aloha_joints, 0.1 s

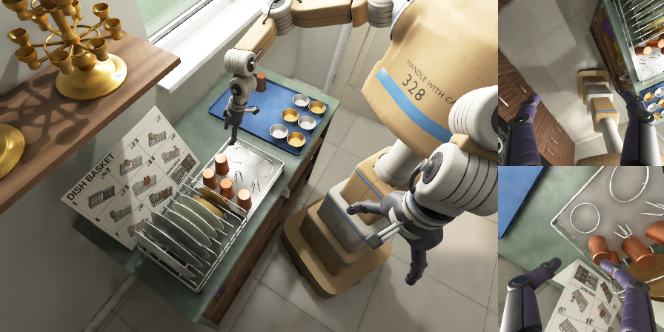R joints 64 52 -81 81 -65 -24 40, 447 -423 1009, 23 -8 -97, 30 95 0, 61, tips 0 -39 146, 0 38 146. L joints 130 6 -120 71 -82 46 -123, 440 172 1339, 0 0 -100, 0 -100 0, 126, tips 0 75 146, 0 -74 147. Torso joints 732. Base. Camera 728 179 1848, -28 -45 -85, -86 52 1
[2.275, 0.110, -2.100, 1.237, -1.435, 0.794, -2.153, 1.00, 0.000, 0.075, 0.146, 0.000, -0.074, 0.147, 1.111, 0.912, -1.406, 1.418, -1.126, -0.414, 0.696, 0.48, 0.000, -0.039, 0.146, 0.000, 0.038, 0.146, 0.732, 0.000, 0.000, 0.000]

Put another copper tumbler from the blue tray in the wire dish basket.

[2.275, 0.110, -2.102, 1.236, -1.434, 0.794, -2.154, 1.00, 0.000, 0.075, 0.146, 0.000, -0.074, 0.147, 1.035, 1.083, -1.390, 1.596, -1.087, -0.419, 0.725, 0.49, 0.000, -0.039, 0.146, 0.000, 0.039, 0.146, 0.732, 0.000, 0.000, 0.000]
